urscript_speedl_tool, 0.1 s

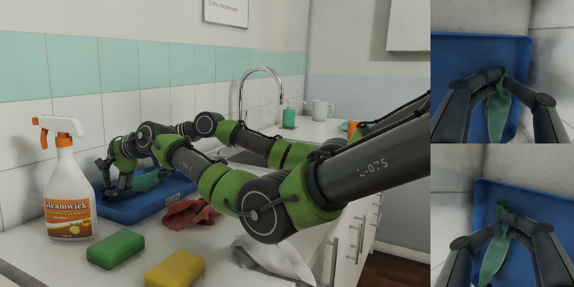R -170 331 1015, -43 86 28, 85 49 -19, 0, tips 0 -5 141, 12 7 144, -12 8 145. L -277 329 852, -43 86 29, -70 -52 50, 0, tips 0 7 142, 12 -10 145, -12 -10 144. Base. Camera 381, 0 24 97, 100 -1 0

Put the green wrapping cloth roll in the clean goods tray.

speedl(in_tool([-0.018, 0.045, 0.026, 0.00, 0.00, 0.00]), a=5) # right
rq_move(255) # right
set_thumb([0.000, 0.000, 0.000]) # right
set_index([0.000, 0.000, 0.000]) # right
set_middle([0.000, 0.000, 0.000]) # right
speedl(in_tool([0.002, -0.043, 0.019, 0.00, 0.00, 0.00]), a=5) # left
rq_move(255) # left
set_thumb([0.000, 0.000, 0.000]) # left
set_index([0.000, 0.000, 0.000]) # left
set_middle([0.000, 0.000, 0.000]) # left
set_base([0.000, 0.000, 0.00])
